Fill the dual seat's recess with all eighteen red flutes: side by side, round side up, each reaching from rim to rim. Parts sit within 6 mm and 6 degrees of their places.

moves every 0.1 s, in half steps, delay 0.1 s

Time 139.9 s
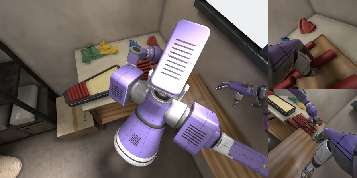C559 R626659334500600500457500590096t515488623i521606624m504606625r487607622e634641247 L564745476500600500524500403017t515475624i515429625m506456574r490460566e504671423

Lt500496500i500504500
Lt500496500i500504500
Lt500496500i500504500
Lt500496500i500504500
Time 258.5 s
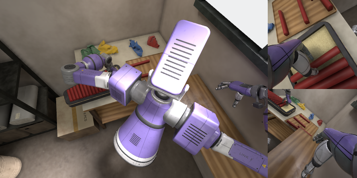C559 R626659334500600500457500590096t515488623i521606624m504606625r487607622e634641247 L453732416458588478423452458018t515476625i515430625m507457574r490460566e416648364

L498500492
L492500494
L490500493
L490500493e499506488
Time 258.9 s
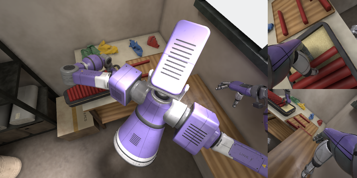C559 R626659334500600500457500590096t515488623i521606624m504606625r487607622e634641247 L453732414458588478423452458018t515476625i515430625m507457574r490460566e416647362

L492500496
L494500498
L496500500
hold
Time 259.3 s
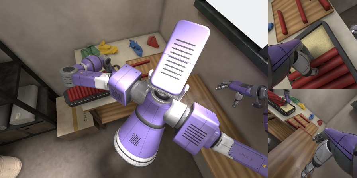C559 R626659334500600500457500590096t515488623i521606624m504606625r487607622e634641247 L451732414458588478423452458018t515476625i515430625m507457574r490460566e416648360

hold
L500496502t500503500i500498500
L502492502t500504500i500496500
L506484502
L508474500i500498500
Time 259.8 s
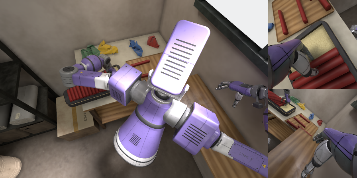C559 R626659334500600500457500590096t515488623i521606624m504606625r487607622e634641247 L452731414458588478423452458022t515479625i515427625m507457574r490460566e416648360

L516466507500498500500
L523466513500494498500
L537476524502484494500
L546486533504474492500e504514528
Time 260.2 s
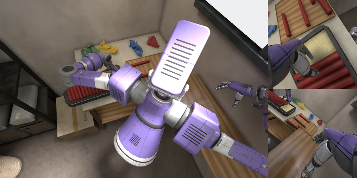C559 R626659334500600500457500590096t515488623i521606624m504606625r487607622e634641247 L455725415459588478423453456024t515480625i515426625m507457574r490460566e416647361

L556490541507468490500
L558492543507468490500
L558496543506468492500
L558496543508468492500
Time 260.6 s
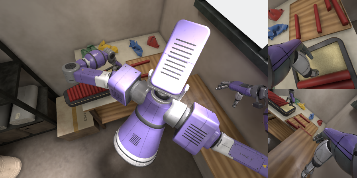C559 R626659334500600500457500590096t515488623i521606624m504606625r487607622e634640247 L466723423469591473431459440024t515480625i515426625m507457574r490460566e417649368

L558496545510466493500e516510545
L558496545510466493500
L555496549510468493500
L555496553510468493500
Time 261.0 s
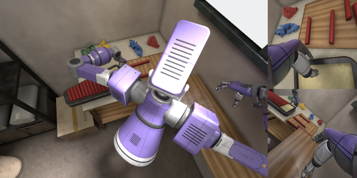C559 R626659334500600500457500590096t515488623i521606624m504606625r487607622e634641247 L478722432480594473446466423024t515480625i515426625m507457574r490460566e420650378

L553496555510468495500
L553496555510466495500
L549496553512466495500
L547496553512468497500
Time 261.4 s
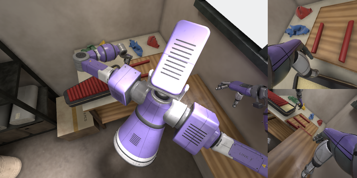C559 R626659334500600500457500590096t515488623i521606624m504606625r487607622e634641247 L491721445492597477467475409024t515480625i515426625m507457574r490460566e428650393

L543496548512468497500
L543498548512468499500
L543500546512468499500
L545500547512466499500e551494553
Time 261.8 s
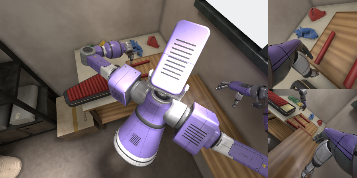C559 R626659334500600500457500590096t515488623i521606624m504606625r487607622e634641247 L499720454497598483486482403024t515480625i515426625m507457574r490460566e434650401

L546500543512466499500
L544498541512468501500
L540502536512468503500
L540500534512468503500e560496541
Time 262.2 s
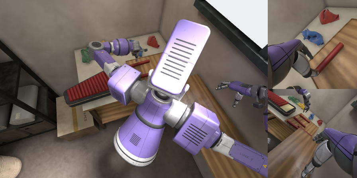C559 R626659334500600500457500590096t515488623i521606624m504606625r487607622e634640247 L510721465501600491512491401024t515480625i515426625m507457574r490460566e448649413

L536506528512468503500
L529514522512472503500
L519530513506482502500
L510542507502492500500
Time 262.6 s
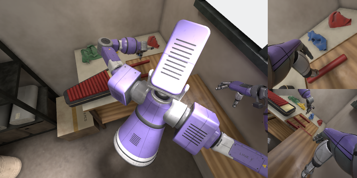C559 R626659334500600500457500590096t515488623i521606624m504606625r487607622e634640247 L517723471500600500533499406024t515480625i515426625m507457574r490460566e459650420

L502550502
L500552500
L500552500
L502552500e518514507
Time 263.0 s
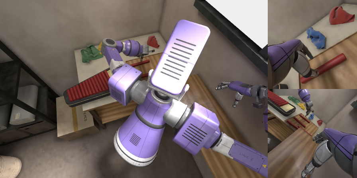C559 R626659334500600500457500590096t515488623i521606624m504606625r487607622e634640247 L517731471500600499535499406024t515480625i515426625m507457574r490460566e462653421

L502546500
L500540500
L498532498
L496526500
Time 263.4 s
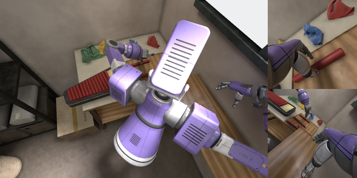C559 R626659334500600500457500590096t515488623i521606624m504606625r487607622e634641247 L518741471501600499535499406024t515480625i515426625m507457574r490460566e465656422

L500518500
L502512498
L500506498
hold
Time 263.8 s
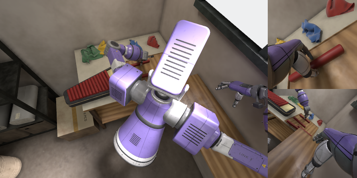C559 R626659334500600500457500590096t515488623i521606624m504606625r487607622e634641247 L518746471501600500535499406024t515480625i515426625m507457574r490460566e466658422

hold
hold
Lt500496500i500502500
Lt500494500i500505500
Lt500494500
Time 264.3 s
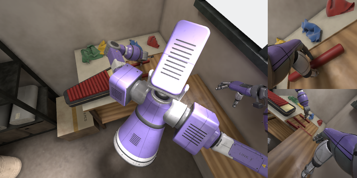C559 R626659334500600500457500590096t515488623i521606624m504606625r487607622e634641247 L517746471501600500535499406023t515479625i515426625m507457574r490460566e466658422

Lt500494500i500505500
Lt500495500i500505500
Lt500495500i500505500
Lt500495500i500505500
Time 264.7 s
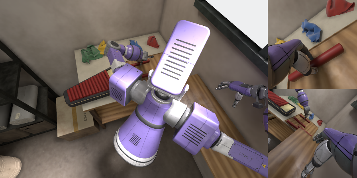C559 R626659334500600500457500590096t515488623i521606624m504606625r487607622e634641247 L517746471501600500535499406012t515472625i515432625m507457574r490460566e466658422

Lt500497499i500503499
Lt501493498i501507498m500500497r500500498
Lt501492497i501508497r500500497
Lt501490497i501509498m500500497
Lm500500497r500500497
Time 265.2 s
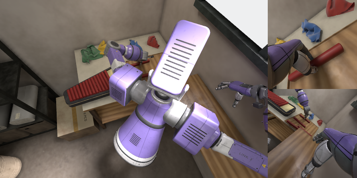C559 R626659334500600500457500590096t515488623i521606624m504606625r487607622e634641247 L517746471501600500535499406010t515470624i515434625m507456571r490460563e466658422

Lm500500497r500500497
Lm500500497
Lm500500497r500500497
hold
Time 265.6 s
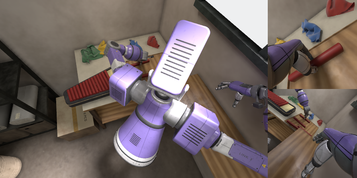C559 R626659334500600500457500590096t515488623i521606624m504606625r487607622e634641247 L517746471501600500535499406010t515470624i515434625m507456568r490460560e466658422

L502492500m500500497r500499497
L502482500
L502470500m500500497r500499498
L502462498
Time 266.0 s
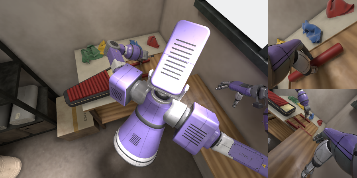C559 R626659334500600500457500590096t515488623i521606624m504606625r487607622e634641247 L518742471501600500535500406010t515470624i515434625m507456564r490459557e465657422

L500454500
L500448500t500492498i502510498m500499499r500498499e486476495
L500442500
L502440500
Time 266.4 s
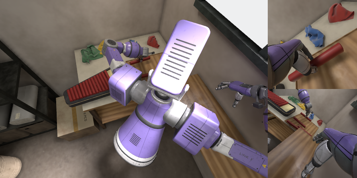C559 R626659334500600500457500590096t515488623i521606624m504606625r487607622e634641247 L518733471501600500535500406010t515470624i515434626m507456563r490457556e463654421

L498448498
L494454494500502500500
L485464487496512500500
L479476481492522498500
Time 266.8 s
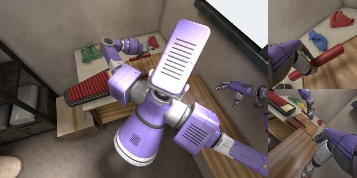C559 R627659334500600500457500590096t515488623i521606624m504606625r487607622e634640247 L517722469501600499532499405010t515470624i516434626m507455563r490456555e457650419

L475486475490530497500
L474492470490532497500
L474498468490532497500
L472502466488534499500
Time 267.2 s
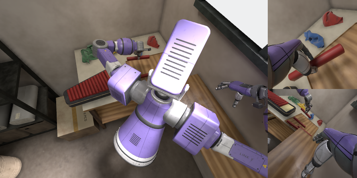C559 R626659334500600500457500590096t515488623i521606624m504606625r487607622e634640247 L512720464501600493513493401010t515470624i516434626m507455563r490456555e449649414

L468502466488534499500
L466502466488532499500
L464502462488532499500
L464504460488532501500
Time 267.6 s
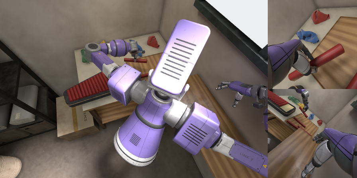C559 R626659334500600500457500590096t515488623i521606624m504606625r487607622e634640247 L505720457499599485489485402010t515470624i516434626m507455563r490456555e439649406

L460504458488534503500
L460502458490532503500
L458500456490532503500e465508454
L457500454488532503500
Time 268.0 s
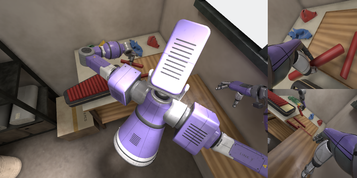C559 R626659334500600500457500590096t515488623i521606624m504606625r487607622e634640247 L497721448492597478467477408010t515470624i516434626m507455563r490456555e432649398

L455500453488534505500
Re502498500 L456500457490534505500e474504457
L452500457490534505500
L450498459490532505500t502491498i501509497
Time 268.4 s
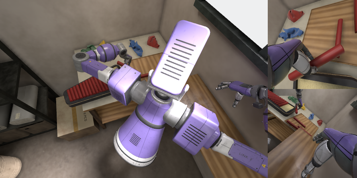C559 R626659334500600500457500590096t515488623i521606624m504606625r487607622e635641247 L486721437482595474445468423010t515470624i516434626m507455563r490456555e424651386

L446500459490532507500
L442498459492534508500
L440498463491532510500e480502455
L436500464491532510500
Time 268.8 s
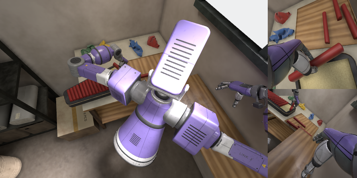C559 R626659334500600500457500590096t515488623i521606624m504606625r487607622e635641247 L475720430473592474432462437010t516470624i515435625m507455563r490456555e421650379

L438502468493534510500
L444506471493532510500
L455514477494524508500
L469522484496516506500
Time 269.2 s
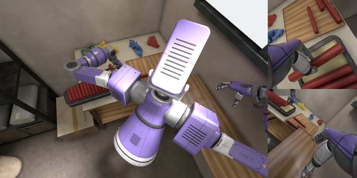C559 R626659334500600500457500590096t515488623i521606624m504606625r487607622e634641247 L463721423461589477423454456010t516470624i515435625m507455563r490456555e418650370

L482526491e498506494
L492528496
L498524500
L500520500
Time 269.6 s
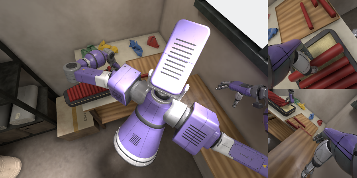C559 R626659334500600500457500590096t515488623i521606624m504606625r487607622e634641247 L459727422458588478421453460010t516470624i515435625m507455563r490456555e417650369

hold
hold
hold
L500502500
L500506500
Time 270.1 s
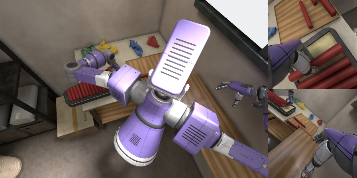C559 R626659334500600500457500590096t515488623i521606624m504606625r487607622e634641247 L459728422458588478422453460010t516470624i515435625m507455563r490456555e417650370

L500510498500502500500
L498516498
L498518500
L500516502
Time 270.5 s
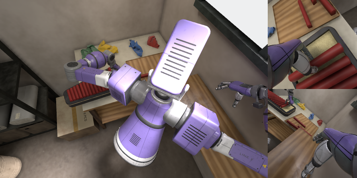C559 R626659334500600500457500590096t515488623i521606624m504606625r487607622e634641247 L459731421458588478421453461010t516470624i515435625m507455563r490456555e418650370

L500512500
L500506500
Lt500491498
hold
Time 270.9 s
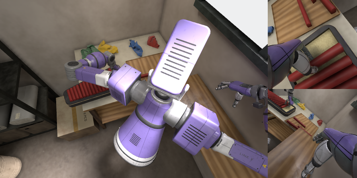C559 R626659334500600500457500590096t515488623i521606624m504606625r487607622e634641247 L459733421458588478421453461010t516470624i515435625m507455563r490456555e418650371

hold
L500498500t500495499i500505499
L500494500t501500500i500500501
L502492500t500501500i500499500
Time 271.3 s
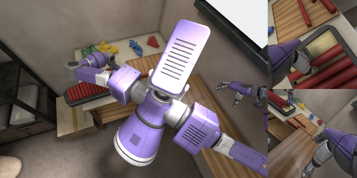C559 R626659334500600500457500590096t515488623i521606624m504606625r487607622e634641247 L459733421458588478421453461011t515471625i515434626m507455563r490456555e418650371

L502494500t500502500i500499500
L500496500t500502500i500498499
Lt500503500i500497500
Lt500504500i500498500m500501503r500501502
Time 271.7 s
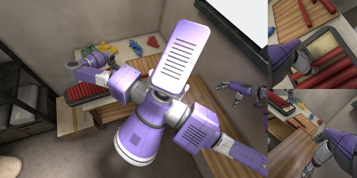C559 R626659334500600500457500590096t515488623i521606624m504606625r487607622e634641247 L459732421458588478421453461014t515473625i515432625m507455563r490456555e418650371

Lm500501507r500501505
Lm499501508r500501506
Lm499500506r500501505
L496500502m500500505r500501505
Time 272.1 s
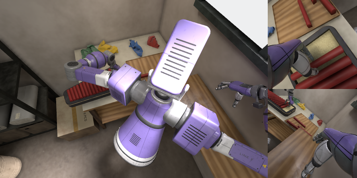C559 R626659334500600500457500590096t515488623i521606624m504606625r487607622e634641247 L459732421458588478421453461018t515476625i515430625m506457570r490458561e418650371

L494500504m500500502r500502504
L490500503m500500502
L490500501
L490502499r500500501
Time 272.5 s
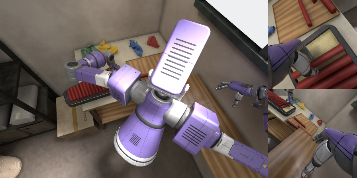C559 R626659334500600500457500590096t515488623i521606624m504606625r487607622e634641247 L457732422458588478421453461018t515476625i515430625m506457573r490460565e418650370

L492502500
L492502498
L492500496
L492500494e497506486
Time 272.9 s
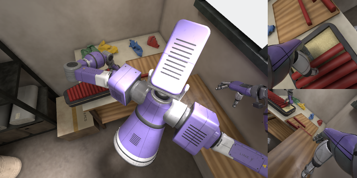C559 R626659334500600500457500590096t515488623i521606624m504606625r487607622e634641247 L456732421458588478421453461018t515476625i515430625m506457573r490460566e417649369

Re500500500 L494500496
L494500498
hold
L498502498500500500500
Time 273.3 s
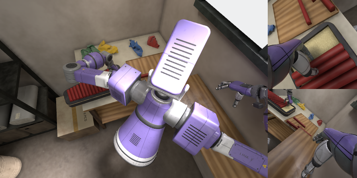C559 R626659334500600500457500590096t515488623i521606624m504606625r487607622e634640247 L454732421458588478421453461018t515476625i515430625m506457573r490460566e417650368

hold
L500500500
Lt500502500i500498500
L502496502t500504500i500496500m500500501
L504492502
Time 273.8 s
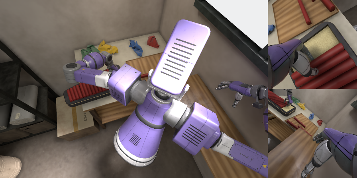C559 R626659334500600500457500590096t515488623i521606624m504606625r487607622e634641247 L454732421458588478421453461019t515477625i515429625m506457573r490460566e417650368

L506482502
L508472502
L510466505500502500500e500504498
L516466509500506498500
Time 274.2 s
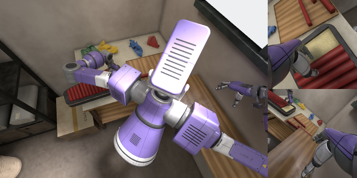C559 R626659334500600500457500590096t515488623i521606624m504606625r487607622e634641247 L456728421458588478421453461024t515480625i515426625m506457574r490460566e417649367

L527472514502516496500
L539482516502528494500
L547490519502534492500
L551496521503534490500
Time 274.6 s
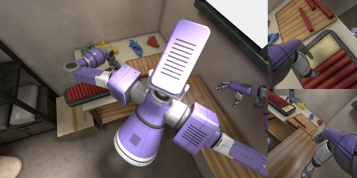C559 R626659334500600500457500590096t515488623i521606624m504606625r487607622e634641247 L462722424458590486415456472024t515480625i515426625m506457574r490460566e418650372

L553498521503534490500
L553500519503534490500
L553500515501534490500e518508541
Re500500500 L555500513501534490500
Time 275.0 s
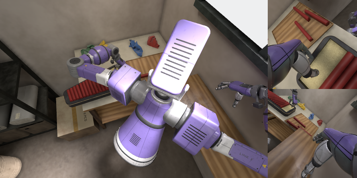C559 R626659334500600500457500590096t515488623i521606624m504606625r487607622e635641247 L473722429463593497408462493024t515480625i515426625m506457574r490460566e421650381

L553500515501534490500
L551498515499532490500
L551500511497534490500
L552498509499534490500
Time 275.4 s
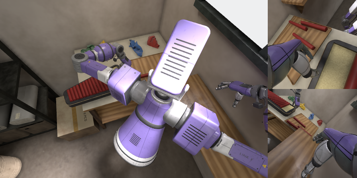C559 R626659334500600500457500590096t515488623i521606624m504606625r487607622e634641247 L483722432468595504406468513024t515480625i515426625m506457574r490460566e425650388

L552498509499534490500
L550498507496534492500
L548496505496534492500
L548496503496534492500
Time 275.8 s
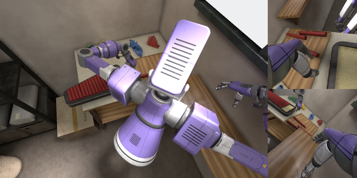C559 R626659334500600500457500590096t515488623i521606624m504606625r487607622e634641247 L495722434477597509412475540024t515480625i515426625m506457574r490460566e433649399

L548498503494534492500
L548500503494534492500
L548500503494532492500
L548498501494534492500
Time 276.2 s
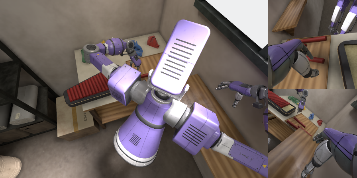C559 R626659334500600500457500590096t515488623i521606624m504606625r487607622e634641247 L506721435486598511423482561024t515480625i515426625m506457574r490460566e441649407

L546496501492534494500e546494539
L546496501492532494500
L546496503492534494500
L544498500492534494500
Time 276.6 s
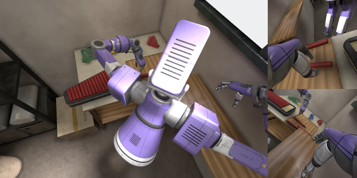C559 R626659334500600500457500590096t515488623i521606624m504606625r487607622e635641247 L516721435493599508439489578024t515480625i515426625m506457574r490460566e451648415

L544498500492534496500
L544500500492532496500
L540504500492534496500
L534510502492532496500
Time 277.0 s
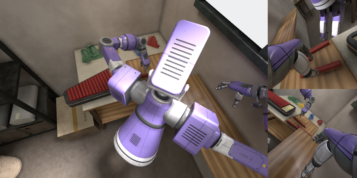C559 R626659334500600500457500590096t515488623i521606624m504606625r487607622e635641247 L524721435498600504457495590024t515480625i515426625m506457574r490460566e460649420

L524524501494522498500e547506517
L516538501
L506548500
L500552500
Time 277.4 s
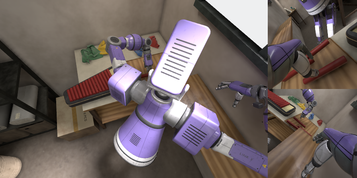C559 R627659334500600500457500590096t515488623i521606624m504606625r487607622e634641247 L530725435500600500472500596024t515480625i515426625m506457574r490460566e470651424

L498554500
L498552500
L500546500
L500540500
